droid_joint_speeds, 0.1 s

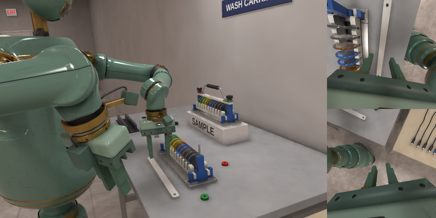R joints 93 92 -83 137 -109 90 136, 329 -317 202, 14 27 -95, 88 -48 0, 26. L joints 81 28 -93 120 108 -106 52, 353 75 85, -1 -1 -100, -96 -29 1, 46. Torso joints 357. Base. Camera 466 -705 434, -11 96 -24, 99 9 -8

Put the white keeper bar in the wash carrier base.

[0.00, 0.00, 0.00, 0.01, 0.00, 0.00, 0.00, 0.77, -0.06, 0.00, -0.06, 0.06, -0.18, 0.05, 0.24, 0.58, 0.000, 0.000, 0.000, 0.00]
